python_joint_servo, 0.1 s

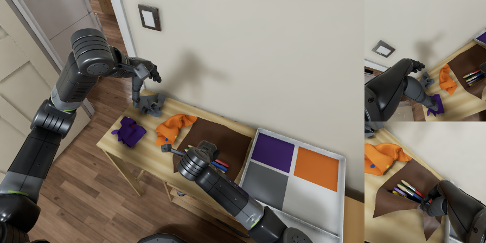R joints 63 18 -72 104 29 -93 73, 486 -6 910, 0 0 -100, 100 0 0, 0, tips 14 41 124, 17 51 126, 6 45 63, -10 43 56, -22 41 51. L joints 82 33 -39 104 55 -115 45, 498 191 1184, 0 0 -100, -100 0 0, 96, tips 15 12 123, 21 -106 124, 4 -106 125, -13 -107 122, -28 -104 102. Torso joints 311. Base. Camera 182 -123 1613, 50 31 -81, 47 -88 -5
right.servo_j([1.103, 0.322, -1.261, 1.807, 0.505, -1.627, 1.268])
right.gripper.move(0.000)
right.move_thumb(0.014, 0.041, 0.124)
right.move_index(0.017, 0.051, 0.126)
right.move_middle(0.006, 0.045, 0.063)
right.move_ring(-0.010, 0.043, 0.056)
right.move_little(-0.022, 0.041, 0.051)
left.servo_j([1.439, 0.579, -0.683, 1.815, 0.965, -2.012, 0.793])
left.gripper.move(0.096)
left.move_thumb(0.015, 0.012, 0.123)
left.move_index(0.021, -0.106, 0.124)
left.move_middle(0.004, -0.106, 0.125)
left.move_ring(-0.013, -0.107, 0.122)
left.move_little(-0.028, -0.104, 0.102)
torso.move(0.311)
base.move(0.000, 0.000, 0.000)

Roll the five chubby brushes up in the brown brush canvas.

right.servo_j([1.115, 0.326, -1.275, 1.809, 0.514, -1.622, 1.280])
right.move_thumb(0.021, 0.079, 0.102)
right.move_index(0.025, 0.012, 0.100)
right.move_ring(-0.011, 0.042, 0.056)
right.move_little(-0.021, 0.041, 0.051)
left.servo_j([1.440, 0.579, -0.683, 1.815, 0.965, -2.013, 0.793])
